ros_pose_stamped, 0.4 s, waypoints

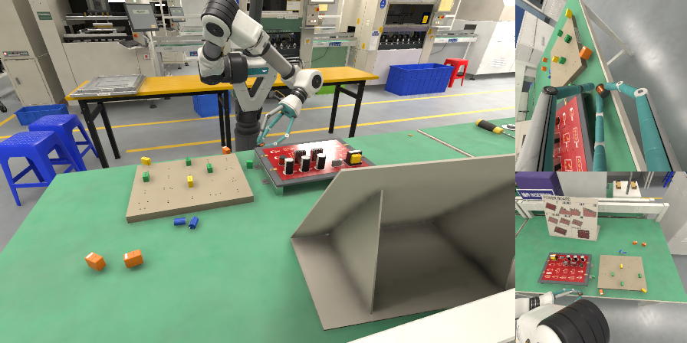R 583 -109 2, 32 -72 -62, -25 56 -79, 21, tips 0 -22 200, 14 5 203, -13 3 202. Base. Camera 1366 -376 398, -81 26 -53, 30 95 0
pose: {position: {x: 0.5835, y: -0.1091, z: 0.0018}, orientation: {x: -0.186, y: 0.879, z: -0.429, w: 0.091}}
gripper: {position: 0.0209}
thumb: {thumb_x: 0.0000, thumb_y: -0.0219, thumb_z: 0.1996}
index: {index_x: 0.0143, index_y: 0.0052, index_z: 0.2026}
middle: {middle_x: -0.0130, middle_y: 0.0032, middle_z: 0.2021}
base: {forward: 0.0000, left: 0.0000, turn_left: 0.000}

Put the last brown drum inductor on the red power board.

pose: {position: {x: 0.5845, y: -0.1196, z: 0.0441}, orientation: {x: -0.154, y: 0.890, z: -0.416, w: 0.104}}
gripper: {position: 0.0063}
thumb: {thumb_x: 0.0000, thumb_y: -0.0218, thumb_z: 0.1997}
index: {index_x: 0.0005, index_y: 0.0030, index_z: 0.1990}
middle: {middle_x: -0.0010, middle_y: 0.0023, middle_z: 0.1987}
